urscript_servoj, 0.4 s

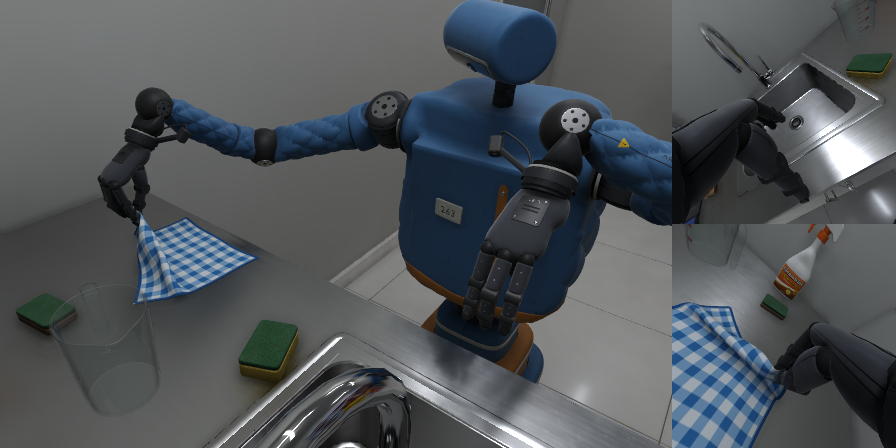R joints 59 60 -12 81 61 -88 -3, 585 -543 84, 0 0 -100, 100 2 0, 0, tips 16 39 123, 24 51 125, 6 49 125, -13 47 121. L joints 109 47 -69 127 76 -101 75, 472 174 167, 0 0 -100, -100 0 0, 96, tips 17 13 122, 29 -106 123, 6 -107 125, -18 -107 121. Torso joints 276. Camera 994 329 563, -67 -55 -51, -63 78 -1
servoj([1.0276, 1.0410, -0.2121, 1.4146, 1.0642, -1.5336, -0.0510]) # right
rq_move(255) # right
set_thumb([0.016, 0.039, 0.123]) # right
set_index([0.024, 0.051, 0.125]) # right
set_middle([0.006, 0.049, 0.125]) # right
set_ring([-0.013, 0.047, 0.121]) # right
servoj([1.8941, 0.8195, -1.1981, 2.2161, 1.3186, -1.7710, 1.3115]) # left
rq_move(0) # left
set_thumb([0.017, 0.013, 0.122]) # left
set_index([0.029, -0.106, 0.123]) # left
set_middle([0.006, -0.107, 0.125]) # left
set_ring([-0.018, -0.107, 0.121]) # left
set_torso([0.276])

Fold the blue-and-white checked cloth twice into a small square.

servoj([0.8344, 1.1354, -0.0999, 1.5468, 1.1184, -1.4973, 0.0488]) # right
set_thumb([0.022, 0.076, 0.103]) # right
set_index([0.022, 0.027, 0.112]) # right
set_middle([0.006, 0.037, 0.118]) # right
set_ring([-0.013, 0.048, 0.121]) # right
servoj([1.8942, 0.8203, -1.1979, 2.2173, 1.3188, -1.7712, 1.3120]) # left
